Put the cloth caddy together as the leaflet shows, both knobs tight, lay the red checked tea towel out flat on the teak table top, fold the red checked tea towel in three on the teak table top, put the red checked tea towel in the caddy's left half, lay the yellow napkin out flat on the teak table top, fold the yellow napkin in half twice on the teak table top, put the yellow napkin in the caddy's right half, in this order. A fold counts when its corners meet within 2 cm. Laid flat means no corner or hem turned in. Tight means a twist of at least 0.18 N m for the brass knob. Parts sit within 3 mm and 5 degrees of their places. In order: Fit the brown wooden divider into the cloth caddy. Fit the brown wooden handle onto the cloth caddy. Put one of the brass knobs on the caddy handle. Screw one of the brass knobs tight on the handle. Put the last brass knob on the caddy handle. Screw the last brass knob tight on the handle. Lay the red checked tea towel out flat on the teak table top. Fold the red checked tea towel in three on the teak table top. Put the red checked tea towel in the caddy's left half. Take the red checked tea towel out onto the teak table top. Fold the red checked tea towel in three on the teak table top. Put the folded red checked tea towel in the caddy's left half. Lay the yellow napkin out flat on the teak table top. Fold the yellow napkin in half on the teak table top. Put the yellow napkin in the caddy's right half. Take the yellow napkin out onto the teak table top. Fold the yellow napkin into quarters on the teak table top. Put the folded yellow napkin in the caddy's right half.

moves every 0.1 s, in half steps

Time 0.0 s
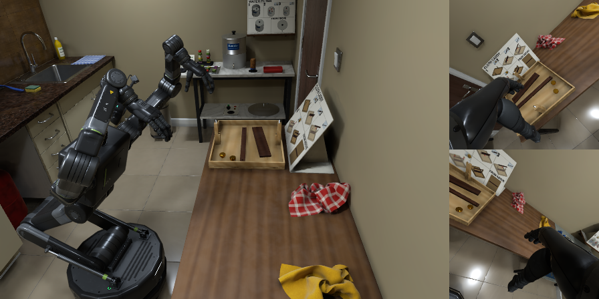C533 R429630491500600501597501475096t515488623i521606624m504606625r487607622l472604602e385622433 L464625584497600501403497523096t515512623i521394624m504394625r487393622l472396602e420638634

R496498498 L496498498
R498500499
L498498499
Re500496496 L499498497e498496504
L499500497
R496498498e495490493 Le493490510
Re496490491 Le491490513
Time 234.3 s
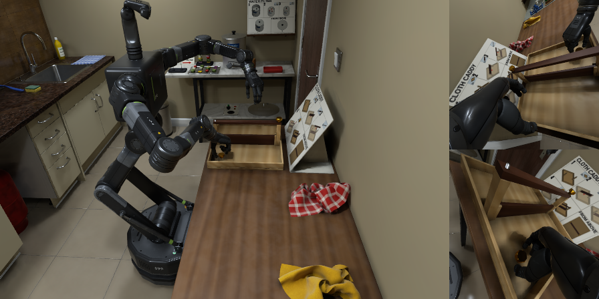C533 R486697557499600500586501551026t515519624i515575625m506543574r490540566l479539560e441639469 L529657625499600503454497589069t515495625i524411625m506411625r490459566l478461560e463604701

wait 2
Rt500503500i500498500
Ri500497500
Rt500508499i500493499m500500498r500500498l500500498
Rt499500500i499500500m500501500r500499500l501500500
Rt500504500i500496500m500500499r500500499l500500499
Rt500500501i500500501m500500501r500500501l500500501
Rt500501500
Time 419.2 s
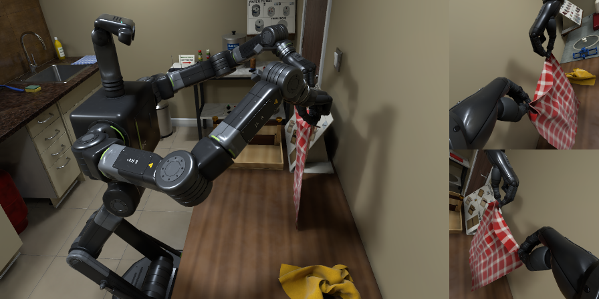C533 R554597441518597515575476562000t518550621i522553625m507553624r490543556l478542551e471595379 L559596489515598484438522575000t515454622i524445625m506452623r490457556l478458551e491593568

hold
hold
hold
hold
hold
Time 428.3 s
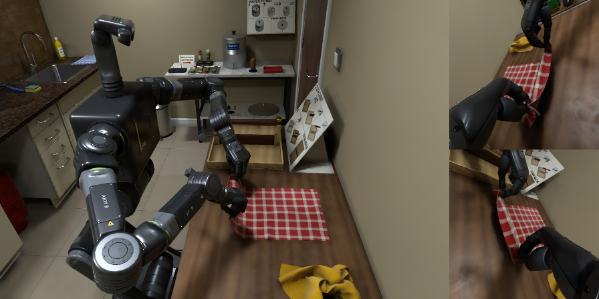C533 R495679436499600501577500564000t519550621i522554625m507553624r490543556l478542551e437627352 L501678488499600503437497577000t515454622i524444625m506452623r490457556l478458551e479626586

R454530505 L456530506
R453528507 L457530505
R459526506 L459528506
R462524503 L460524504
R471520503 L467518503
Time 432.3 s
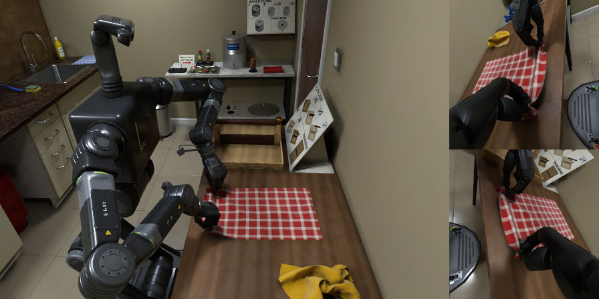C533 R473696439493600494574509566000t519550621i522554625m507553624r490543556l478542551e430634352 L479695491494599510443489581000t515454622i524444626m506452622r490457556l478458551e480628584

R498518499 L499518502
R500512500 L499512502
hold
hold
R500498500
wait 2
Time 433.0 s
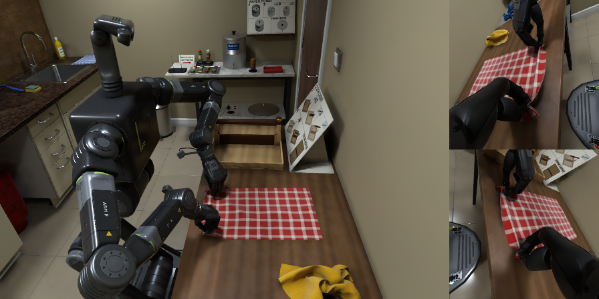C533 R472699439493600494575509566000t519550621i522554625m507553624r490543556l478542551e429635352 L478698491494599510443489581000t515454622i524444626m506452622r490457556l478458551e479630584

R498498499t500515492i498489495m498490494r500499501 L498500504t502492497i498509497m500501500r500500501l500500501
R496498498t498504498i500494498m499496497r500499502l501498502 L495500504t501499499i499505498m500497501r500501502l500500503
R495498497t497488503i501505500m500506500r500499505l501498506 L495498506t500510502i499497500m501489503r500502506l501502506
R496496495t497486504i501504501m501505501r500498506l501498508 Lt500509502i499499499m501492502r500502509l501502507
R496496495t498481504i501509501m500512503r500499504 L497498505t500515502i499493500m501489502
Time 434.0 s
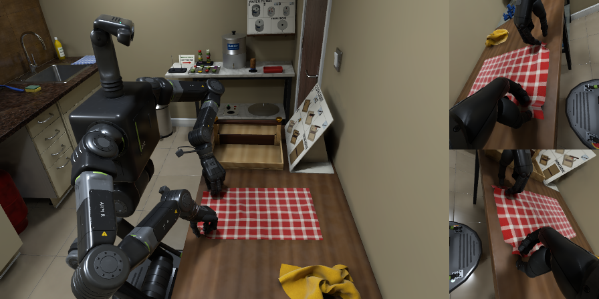C533 R470698437493600494575509566021t515529625i524565626m506565626r490541564l479539559e427634351 L477698493494599510443489581022t515472624i524435625m507435625r490460566l478461559e477630587

R496492498t500493500i500507500m500507500 L498492504t500507500i500493500m500493500
R498484499t500489500i500511500m500510500r500499501 L497484501t500510500i500490500m500490500
R500472500m500510500 L499474502e506480501
R500464500 L499464502
R502458501502500496500 L504460502496498498500
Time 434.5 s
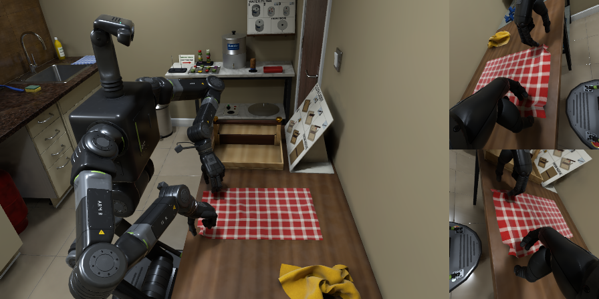C533 R470693437493600495575509566043t515518625i524576626m506576625r490540566l479539559e427631350 L476692493495599510443489581043t514482624i524424625m507424625r490460566l478461559e478627587

R506460501505500494500 L504460500493498496500
R513460500506500492500 L510462498492496494500
R517464502508500493500 L513464496492496494500
R518472500505500494500 L515472497
R513482500505500496500 L513480498495498497500
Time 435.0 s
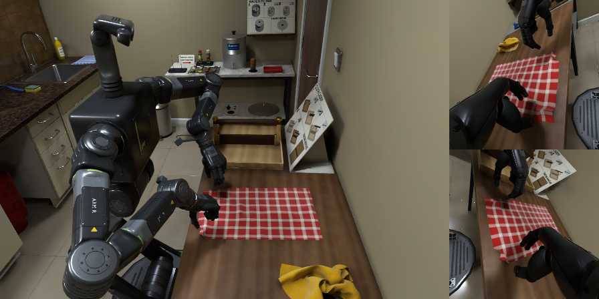C533 R473684437499600500575501566044t515517624i524576626m506576625r490540566l479539559e425627348 L479684493499600504440496580044t514482624i524424625m507424625r490460566l478461559e477623590

R508490502 L507490499
L503496499
hold
L500498500
hold
R503498499 L502498501
R505498498 L504498500 B498500500
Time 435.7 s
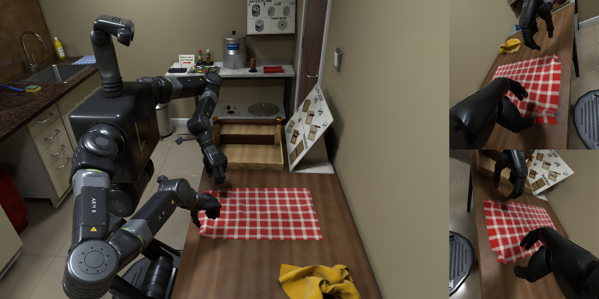C533 R474683437499600501575500566044t515517624i524576626m506576625r490540566l479539559e425627348 L480683492499600503440497580044t514482624i524424625m507424625r490460566l478461559e476623590

R510498498 L512500499 B495500500
R513498500 L514500498 B492500500
R518498500 L519498499 B490500500
R523498499 L522498498 B489500500
R526498498 L526498498 B488500500
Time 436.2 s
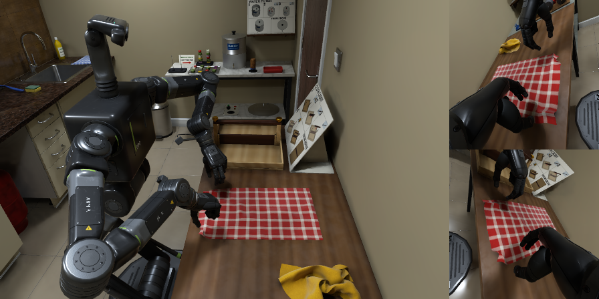C533 R474683437499600501575500566044t515517624i524576626m506576625r490540566l479539559e422627349 L480683492499600503440497580044t514482624i524424625m507424625r490460566l478461559e473622590

R529498497 L530498498 B486500500
R531500496 L531498496e507484495 B485500500
R531498496 L531498496 B485500500
R531498496 L530498498 B485500500
R533500497 L532500499 B485500500
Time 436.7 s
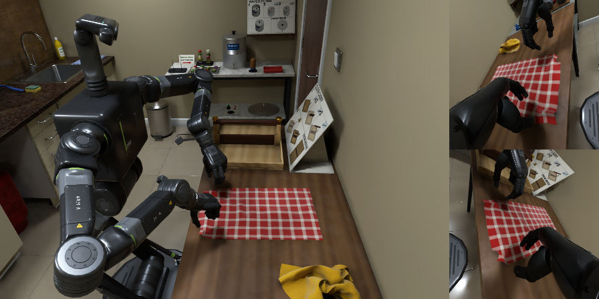C533 R474684437499600501575500566044t515517625i524576626m506576625r490540566l479539559e418627351 L480683492499600503440497580044t514482624i524424625m507424625r490460566l478461559e466619590

R530498498 L530498498 B486500500
R528498499 L529498497 B488500500
R523498499 L523498499 B490500500
R519498499 L521500499 B491500500
R514498498 L516498499 B493500500
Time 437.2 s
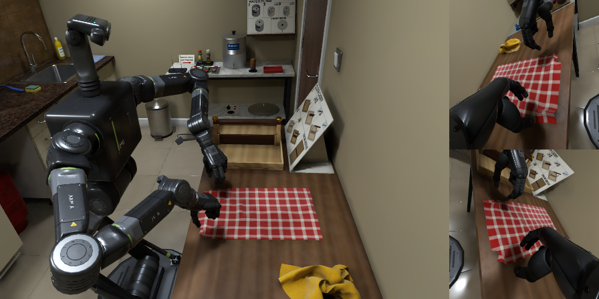C533 R474684437499600501575500566044t515517625i524576626m506576625r490540566l479539559e415628353 L480683493499600503440497580044t514482624i524424625m507424625r490460566l478461559e461618590

R510498498 L510498498 B496500500
hold
hold
hold
hold
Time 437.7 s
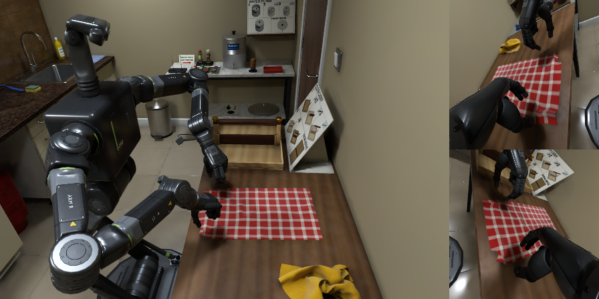C533 R475684437499600501575500566044t515517624i524576626m506576625r490540566l479539559e414628354 L481683492499600503440497580044t514482624i524424625m507424625r490460566l478461559e460618590

hold
R495500504501496498500 L494498499498504499500
R494502511504492497500 L488500498496510498500
R492504516504486497500 L483504498495516497500
R492508520505482496500 L480508499493522496500
R492512525507478495500 L478512495493526496500
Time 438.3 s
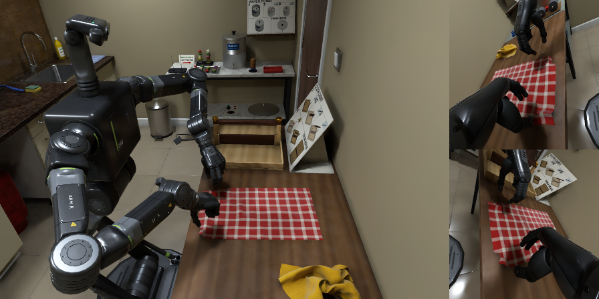C533 R474685440501600503569497572044t515517624i524576626m506576625r490540566l479539559e414629354 L478684491501600499448501586044t514482624i524424625m507424625r490460566l478461559e459618591

R492516525507476495500 L478518495491528495500
R492518523508476493500 L478520495490530497500
R493520519508476493500 L481522497490530497500
R493522517507476495500 L484524496491528495500
R495524513507478495500 L487528495493524496500
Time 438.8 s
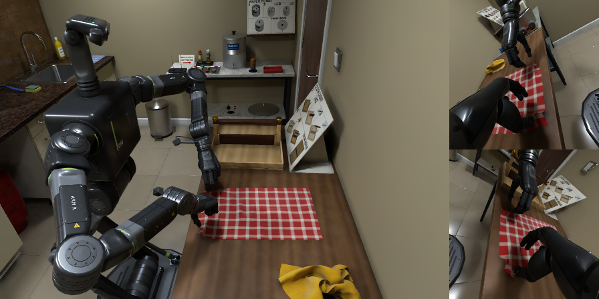C533 R472690445505599510552489585044t515517625i524576626m506576625r490540566l479539559e415631355 L473689490503600491471509595044t514482624i524424625m507424625r490460566l478461559e458619592

R497526510 L490532497
R496526507 L493530496497506501500
R497522505 L494526499
R498516504500500500500 L496518500500500500500
hold
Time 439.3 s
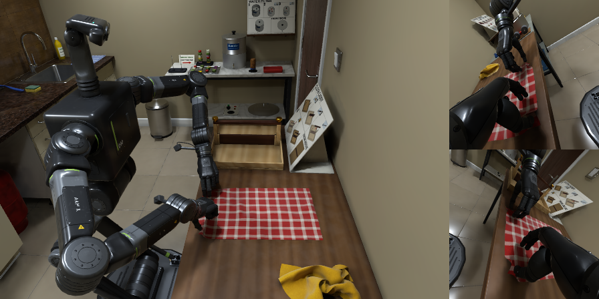C533 R471696447506599513547486587044t515517625i524576626m506576625r490540566l479539559e416633356 L471696489503599489478511597044t514482624i524424625m507424625r490460566l478461559e458622591

R499502502 L500502500
hold
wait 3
R498502499 L497500501
R498506499 L497502501
R500508500 L497504501
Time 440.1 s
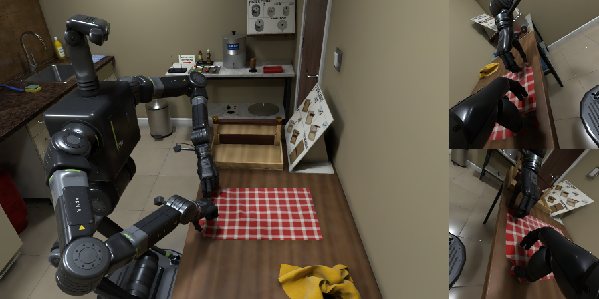C533 R471697447506599513547486587044t515517625i524576626m506576625r490540566l479539559e416634356 L471697489503599489477511597044t514482624i524424625m507424625r490460566l478461559e458623591

R499508502 L498504499
R499508502 L498504499
R499508502 L498504499
R499508502 L498504499
R499506502 L498504499
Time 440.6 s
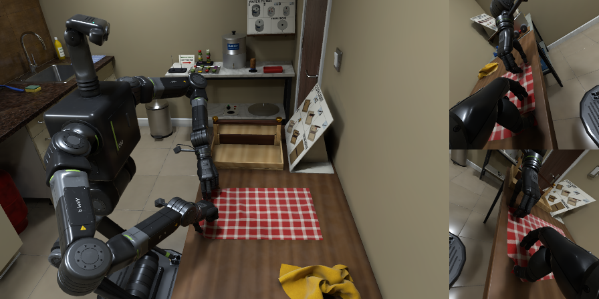C533 R471699447506599513547486587044t515517625i524576626m506576625r490540566l479539559e416635357 L471698489503599489477511597044t514482624i524424625m507424625r490460566l478461559e458624591

R499504502 L497502501
hold
hold
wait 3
R499500502 L500500500
R499502502 L500502500
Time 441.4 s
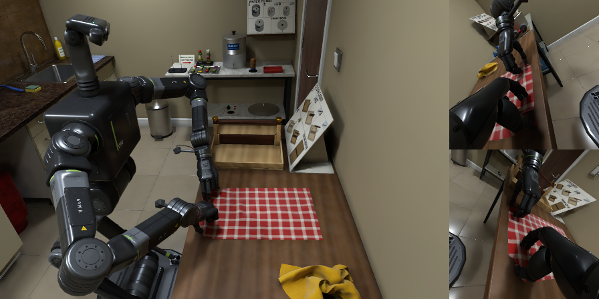C533 R471700448506599513547486587044t515517624i524576626m506576625r490540566l479539559e416635357 L471699489503599489477511597044t514482624i524424625m507424625r490460566l478461559e458624591

hold
R500502500 L498502499
R500504500 L500504500
L500504500t501501500
R498502499
Rt501500500
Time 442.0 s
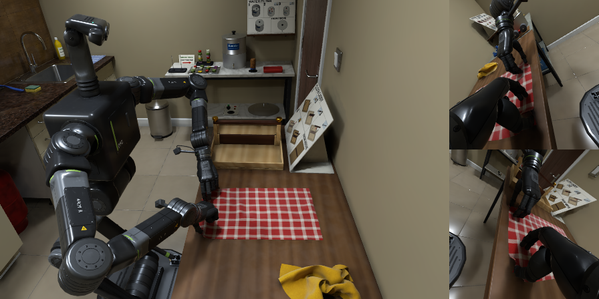C533 R471700448506599512547486587044t514518624i524576626m506576625r490540566l479539559e416635357 L471699488503599490477511597044t515483624i524424625m507424625r490460566l478461559e458625590

R500502500
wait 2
R498502499 L498502504
R496502495 L499502506
R493502492 L500502509
R493502492 L499502511t501501501
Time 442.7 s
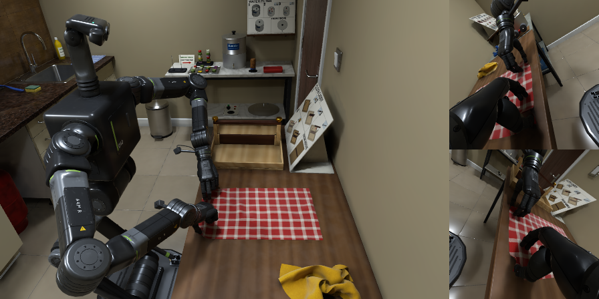C533 R471700447506599512547486587043t515519624i524576626m506576625r490540566l479539559e415635357 L471700489503599490478511597042t515481624i524424625m507424625r490460566l478461559e458624591

R494502490 L500504513t501502501
R494504490t501497500 L500504513t501503501
R492504489 L501504512t500505501
R491504491 L501504512t500506501
R492504489t500495501 L500504513t500507500
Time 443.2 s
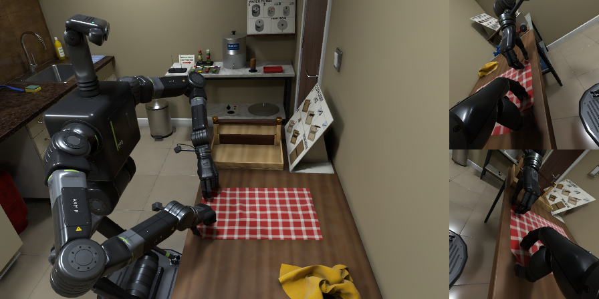C533 R469700445506599513547486587042t516520624i524576626m506576625r490540566l479539559e413634355 L471699492503599489478511597041t516480625i524424625m507424625r490460566l478461559e456623592

R494504490 L500504513t499507500
R494504490t500495501 L500504513t499507500
R494504490t500494501 L501504512t499507500
R494504490 L502504510
L501504507
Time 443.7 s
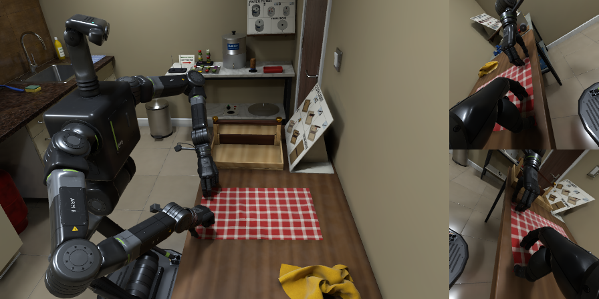C533 R468700443506599513547486587043t515518624i524576626m506576625r490540566l479539559e411633354 L471699494503599489478511597045t515483624i524424625m507424625r490460566l478461559e455622594

Rt499494501 Lt499505501
R499506497
Rt499494500
hold
Lt500504500
Rt500494500
R499500497 L501500503
R499494497 L501494503
R499486497500498500500 L501484503
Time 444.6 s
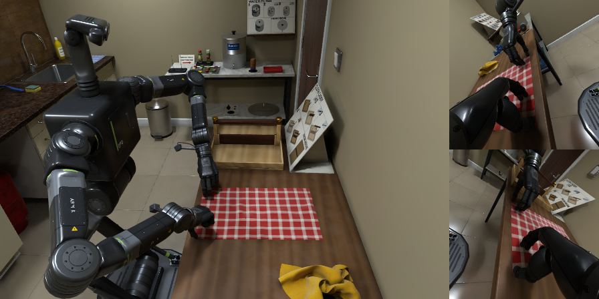C533 R468700442505599512547487587047t515515624i524576626m506576625r490540566l479539559e411632354 L471699494503599490477511597047t515485624i524424625m507424625r490460566l478461559e455621594

R500476500500496500500 L499474502500502500500t500501500
R499468502496490503500t500503500 L497470501504506500500t500497500
R499468502492484503500t500504500 L498468499508510502500t500496500
R501468503491482504500t500504500 L499468497508512502500
R501470503491482504500t500503500 L499470497509512500500
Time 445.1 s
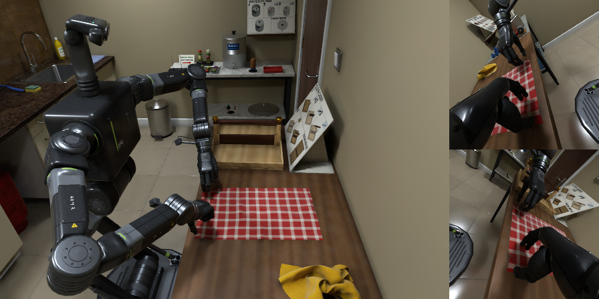C533 R468693442503600509539491592046t515516624i524576626m506576625r490540566l479539559e414629354 L471692494502600493483507598045t515484625i524424625m507424625r490460566l478461559e458613593

R502476501494484503500 L500476500509508500500
R501484503495488502500t500501500 L499484502506506501500
hold
R499496502 L500496500
hold
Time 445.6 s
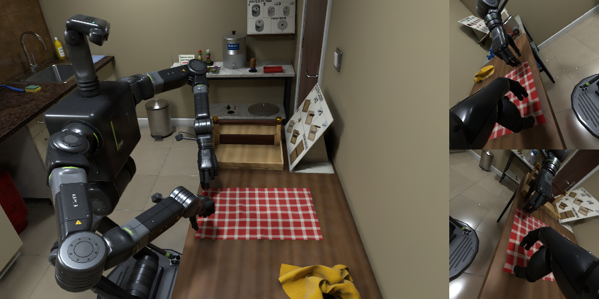C533 R468690443501600505531495595044t515517624i524576626m506576625r490540566l479539559e417628355 L471689494501600497487503599044t515483625i524424625m507424625r490460566l478461559e460608591

hold
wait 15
R498502504500498500500 L498502499t500499500
R497504505500496500500i500499500m500499500 L496506498500502500500t500498500i500501500m500501500
R496510507500492500500t500505499i500497499m500497499r500500499l500500499 L497512496500504500500t500495499i500502500m500502500r500500499
R497514505502490501500t500502500i500497500m500497500r500500501l500500501 L497516496500506500500t500498500r499500500
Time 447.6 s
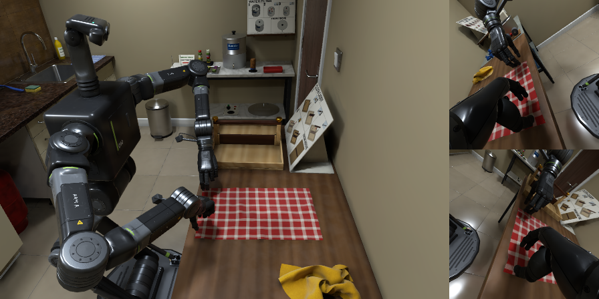C533 R468692444500600505528495596040t515519624i524574625m506575625r490540565l479539559e417629355 L470691494501600497489503599040t515480624i524425625m507425625r490460566l478461559e461608590

R496518507502488501500t500503500i500498500m500498500r500501500l500499500 L496520498499506502500t500497500e512498486
R496520507500488500500t500506499i500496499m500497499r500501498l500500499 L496520498500508500500t500494499i500503499m500503499r500500498l500500499
R497522505500488500500t500501500i500499500m500499500r499500500l500500499 L496522498498506499500t500499500i500501500m500501500r501500500l501500500
R498520504500490500500r500500501l500500501 L498522499498504499500t500496499i500503500m500502500r500500499l501500499
R499520502l500500501 L497522501500502500500t500503501i500500501m500500501r500500501l500500501
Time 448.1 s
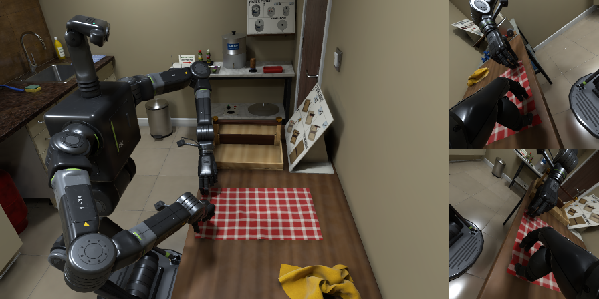C533 R467697445499600506518495598036t515522624i524572625m506573625r490540566l479539559e419632357 L470697493501600497494503600034t515476624i524428625m507427625r490460565l479461559e463610587

R499520502 L497518501l500500501
R500518500 L497514501
R498512499 L498508499t500501500
L500504500
hold
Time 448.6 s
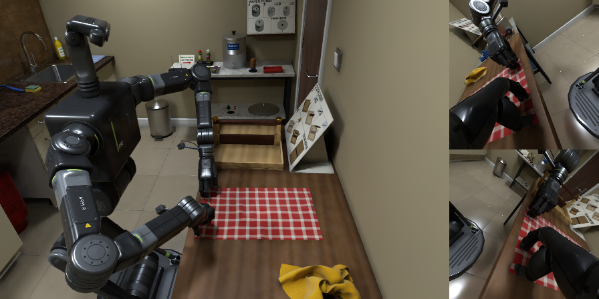C533 R467700445499600506518495598037t515521624i524573625m506573625r490541566l479539560e420633358 L470700493501600497494503600037t515479625i524427626m507427625r490460566l479461560e464612586

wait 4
L497498501
hold
hold
hold
R499500502
R499504502 L498502499502500501500
R499506502497500501500 L498506499
R499506502496500500500 L498506499504500500500
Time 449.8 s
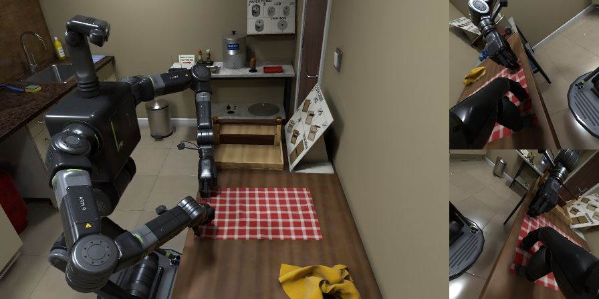C533 R467701445499600505518495598037t515521624i524573625m506573625r490541566l479539560e420634358 L469700493500600498494502600037t515479624i524427626m507427625r490460566l479461560e464612586

R499508502 L500506500
L500506500
hold
L499506502
R498504499
hold
R499506502t500502500i500499500m500499500 L500506500t501498500i500502500m500501500
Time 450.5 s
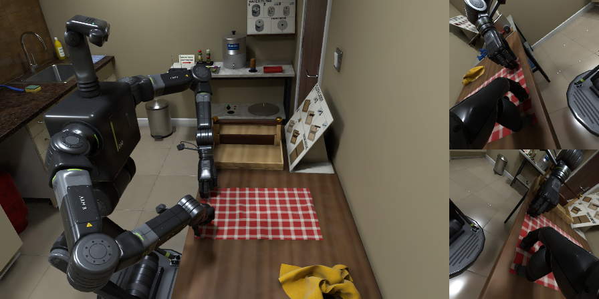C533 R467701445500600503519497598037t515521624i524573625m506573625r490541566l479539560e420634358 L469700493501600500494500600037t515479624i524427626m507427625r490460566l479461560e464613585

Rt500507499i499496499m500497499r500500499l500500499 L501504498t501493499i500504499m500503499r500500499l500500499
R500506504502500501500t501513498i499493499m500494498r500500497l501500497 L499504497497500501500t501488498i500507499m500506499r500500497l500500497
R499506506t501517497i499492499m500492498 L500506496496500500500t502482496i499508498m499508498l501500497
R501504507504498500500t501514497i500493499r500500497l501501497 L500504496t501485497i499507499m499507498r500500497
R499504506t501510498i500494499m500494499r500500497l501500497 L500502496496500500500t501490498i499506499m500506499r500500497l501499497
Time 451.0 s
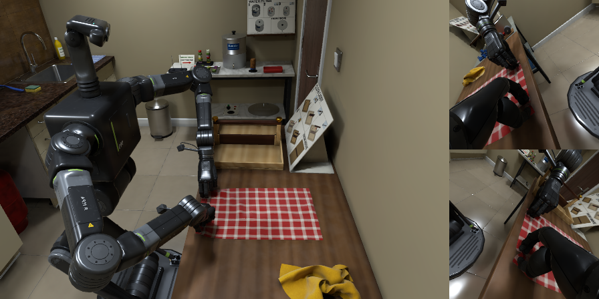C533 R468702446499600505518495598012t516537621i523563624m506564623r490541563l479539556e421634359 L469701492501600498494502600011t516462621i523437624m506436623r490460563l479461557e464614585

R500504504503500499500t501506498i500495499m500495499 L500502496t500494499i500505499m500505499
R500504504t500505499i500495499m500495499r500500497l500500498 L500504496t500496499i500505499m500504499r500500497
R500504504503500499500t500504499i500495499m500496500r500500497l500500498 L500504496498500499500t500496499i500505499m500504499r500500497l500500498
R498504504 L499504497l500500498
R498504504502500501500t500504500i499496500m500497500r500501497l500501498 L501504498497500501500t500496499i500503500m500503500r500499497l500500498
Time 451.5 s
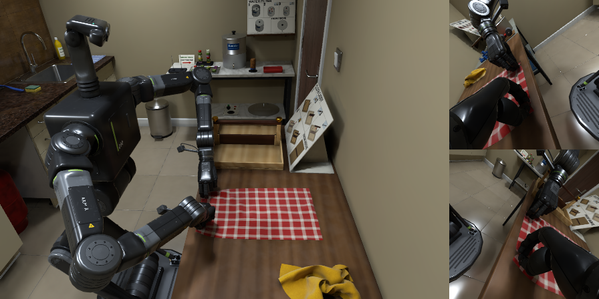C533 R468702447500600507518493598001t517542620i523558623m506559623r490540559l479539553e421635359 L469701490501600496495504600002t516458620i523442623m506441622r490460559l479460553e464615585

R500506504502500501500t500504499i499496500m500497499 L499506497i500504500m500503500l500499498
R500506504t500505499m500496499 L500506496498500499500t501495499m500503500
R500506504t500505498i500496499m499496499r499501499l500501499 Lt501494498i499504499m500504499r500499499
R500506504503500499500t500506498 L499506497498500499500i499504499l500499499
R500506504m500496499r499501499 L500506496t501493498m500504499r499498499
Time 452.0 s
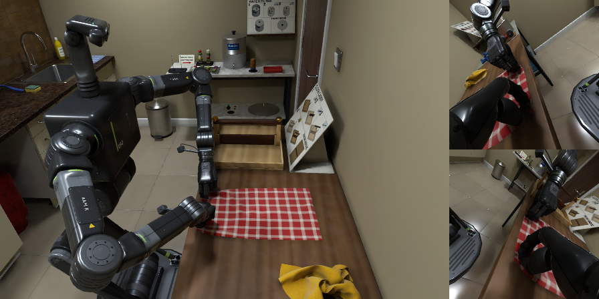C533 R468702449500600509518491598000t517544620i523554623m506556622r490542556l479541551e421636360 L470701489501600494494506600000t516458621i523444624m506443623r490459556l478459551e464615585

R500504504r500501499l500501500 L500504496497500501500
R500506504t500505499i500498500 L500504496m500504499
R500504504502500501500 Lt501492498i499505499
hold
R499506502t500506498i499497500m499498500 L500506500m499505498
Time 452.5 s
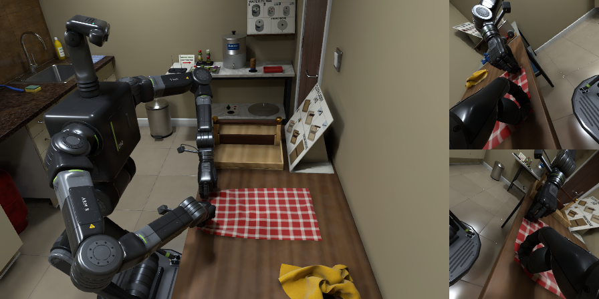C533 R468702449500599510518490598000t517545621i523553623m506553622r490543556l478542551e421636360 L470701488501600493495507600000t516458622i523444624m506443624r490457556l478458550e465616584

L500506500t501491497i500506498
Rm500497500
Rt500507498i500497499 Lm500505498
hold
Ri500496499m500497499
Rt500508497
hold
R500504500i499495499m499497499 L500504500
R500502500498500499500 L500500500
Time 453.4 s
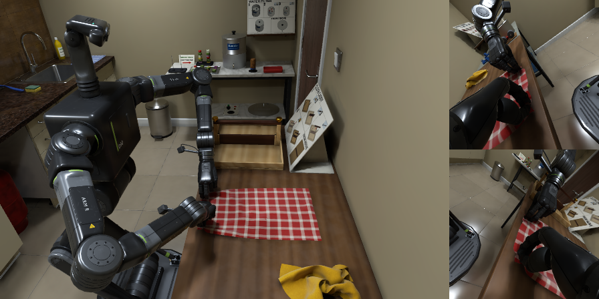C533 R468702450500599510518490598000t516546621i523552624m506551623r490543556l478542551e421636360 L470701488501600493494507600000t516458622i524444624m506444624r490457556l478458550e465616584

R502496501m500497498 L503494499502500501500
R504490500496500500500t501508497i499495498m500497499 L504488500i498506498
R504484500 L505482498503500499500t500490497
R504480502t501508497 L504480500i499507498
R502480501497498501500 L503480499503500499500i499507498
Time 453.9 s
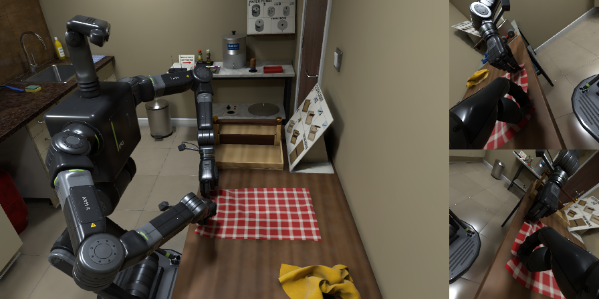C533 R469699449500600508518492598000t516547621i524552624m506550623r490543556l478542551e422635360 L471698488501600494494506600000t516457622i524444625m506445624r490457556l478458550e465613584

R504480500i498494498m500498499 L503482499m500505498
R497502501500500500500t501508497m500497499 L497502501500500500500t501490496i498508497
hold
Rt501509497 Lm500506498
Ri499493497
Rm500497498
